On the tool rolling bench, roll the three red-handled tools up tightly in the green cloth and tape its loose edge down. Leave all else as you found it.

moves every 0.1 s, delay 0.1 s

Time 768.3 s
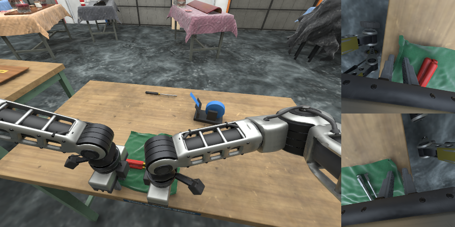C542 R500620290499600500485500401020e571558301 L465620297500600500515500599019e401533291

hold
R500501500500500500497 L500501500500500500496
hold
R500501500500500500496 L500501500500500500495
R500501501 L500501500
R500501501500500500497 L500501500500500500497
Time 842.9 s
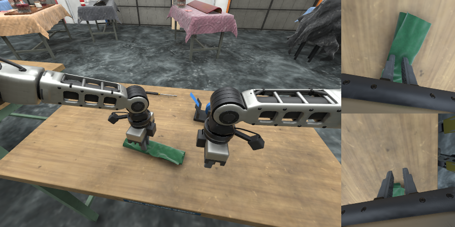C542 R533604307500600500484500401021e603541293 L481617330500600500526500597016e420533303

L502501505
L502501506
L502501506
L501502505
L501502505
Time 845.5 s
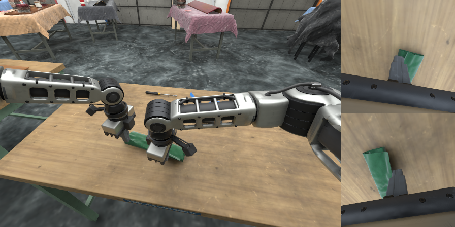C542 R500614316504599511468511406000e569548304 L463614334500600500532500595000e408532296

R500505501502500499500 L500508501
R500503501 L500505502
R500502502 L501503501
R501501503 L501501502
R502500504 L501499503
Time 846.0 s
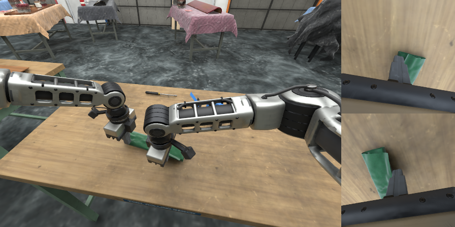C542 R500616317505599513468514406000e568549304 L463617334500600499532501595000e409532297

R502500505 L502499504
R502500507 L502500506
R503500508 L502500506
R504500510 L503500507
R504500511 L503500507
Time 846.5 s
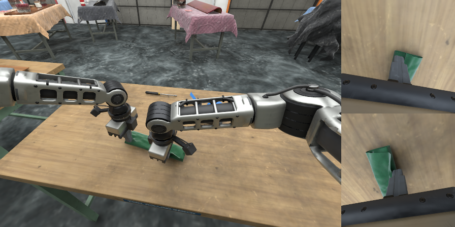C542 R501616320504599513468514406000e569548304 L464617337500600499532501595000e411533298

R504500511 L503500508
R504500510 L502500508
R503500507
L501500501
hold
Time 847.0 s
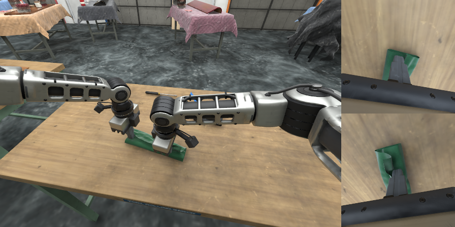C542 R503616325505599513468514406000e570548304 L465617340500600499532501595000e413533299

hold
hold
R502500505 L501500504
R504500510 L503500507
R504500511 L504501508
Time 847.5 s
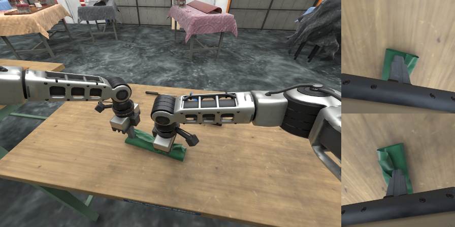C542 R504616327505599513468514406000e570548304 L466617342500600499532501595000e414534300

R503500510 L504501508
R503500510 L503500509
R504500510 L503500509
R504500509 L502500508
R503500508 L502500508
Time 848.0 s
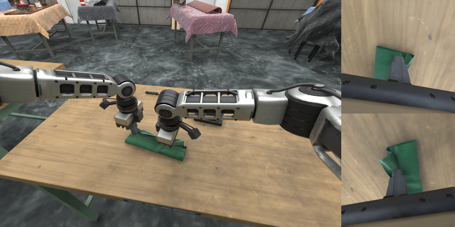C542 R506616333504599513468514406000e571548304 L468617346500600499532501595000e418535302

R502501507 L502501507
R502503506 L503502506
R502504505 L502503506
R501505505 L502504505
R501505505 L502504505
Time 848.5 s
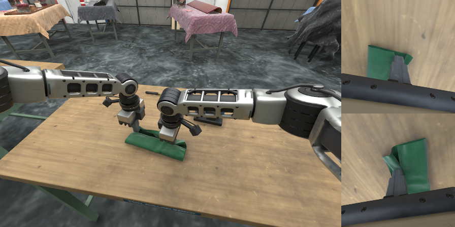C542 R507618336505599513468514406000e570549304 L469618350500600499532501595000e421536303

R502504505 L502504506
R502503505 L501504506e506500502
R502503505 L501503505
R502502506 L503501506
R503501507 L503501507
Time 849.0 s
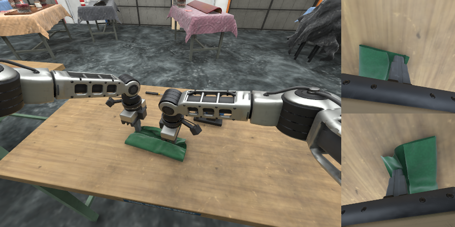C542 R508620339505599513468514406000e570550304 L470620353500600499532501595000e424538305

R503500508 L503500507
R502500508 L503500507
R502500508 L502500508
R502500509 L502500508
R503500509 L503500508
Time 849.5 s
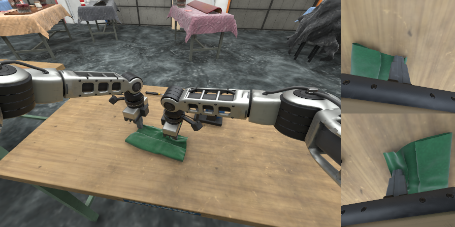C542 R509620344505599513468514406000e569550304 L471620357500600499532501595000e428539306

R503500509 L503500508
R503500509 L503500508
R503500508 L503500508
R503500508 L503501508
R503500507 L503501508
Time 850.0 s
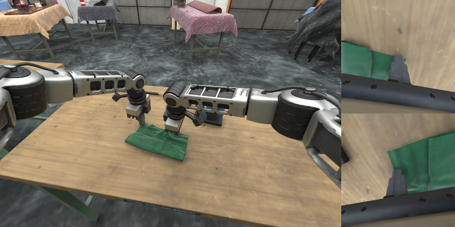C542 R511620349504599513468514406000e568550304 L473621362500600499532501595000e433541307

R502500506 L502500507
R502500506 L502500506
R502500505 L501500506
R502500504 L502499505
R501497503e500495501 L502496505
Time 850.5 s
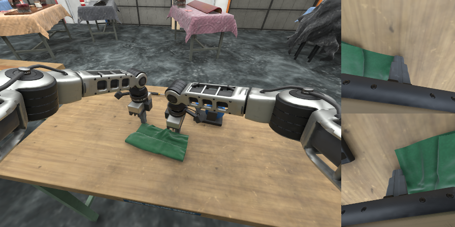C542 R512620352505599513468514406000e567550304 L474621365500600499532501595000e437542308

R501493502 L502493505
R501490502 L501490505
R501489502 L502488503
R500492501 L501492502
R500497500
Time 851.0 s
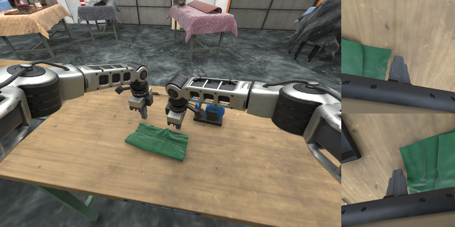C542 R512615353505599513468514406000e567547304 L475615367500600499532501595000e439541308

hold
hold
R503496496 L504497490500501500514e492491499
R506491492499500500500 L507495480500501500510
R507490490499500501500 L506494477
R506492490498500501500 L506495478500501500500
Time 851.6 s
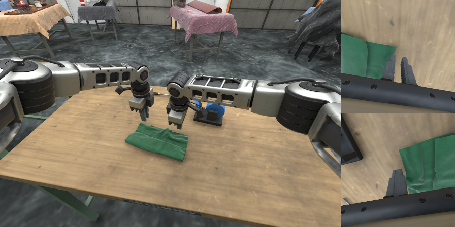C542 R514613350504599512468513406000e572545304 L477614362500600500533500595010e434537307

R506494491 L506497479500501500504
R505495491498500500500 L506499480500501500507
R504496490498500501500 L507500480
R502497489498500501500 L508500479499500500504
R503499489497500501500 L507501479e495494499
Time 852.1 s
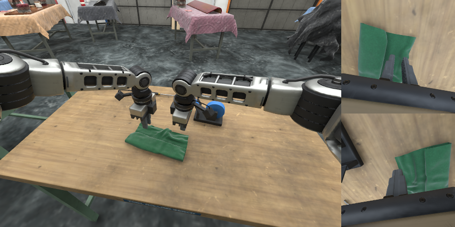C542 R517610345503600509468510406000e577544303 L480613350500600500534500594021e428534306

R503499490497500501500 L506501480500500500503
R502499490497500501500 L505502484
R502499489497500501500 L503503489
R501499489497500501500 L501505495
R501499490497500500500 L500507499
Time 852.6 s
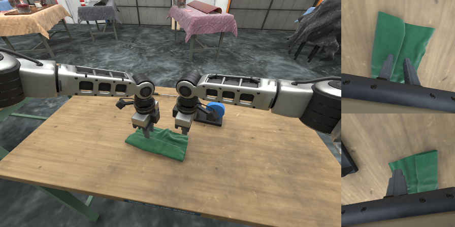C542 R518610339501600504468504406000e580545302 L483615342500600500534500594024e427533305

R500499492497500500500 L500507500
R499500493498500501500 L501506499
R499500494 L501504499
R498500495
R498500495
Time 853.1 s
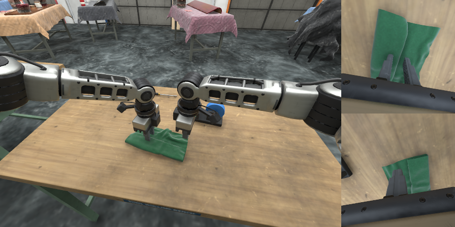C542 R518609335500600501468501405000e582545302 L483617342500600500534500594024e427535306

R498500495
R499500495 L500501499
R499500495 L499501498500499500500
R499500495 L499501498
R498500495 L499501498
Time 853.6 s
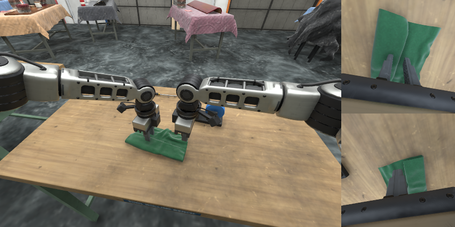C542 R517609332500600501467501405000e582545302 L483617341500600500533500594024e427535306

R498501495 L499501498
R499501495 L498501497
R499500496 L498501497
R499499496 L499502497
R499499496e501496501 L499502497
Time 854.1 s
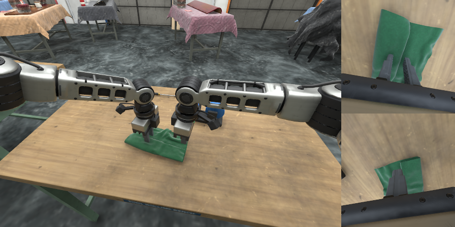C542 R516609329500600501468501405000e582546302 L483617340500600500533500594024e426535305

R499500496 L498501496e498498500
R498500496 L498501496
R498499496 L498501497
R499500496 L498501495500499500500
R499500496 L498500495
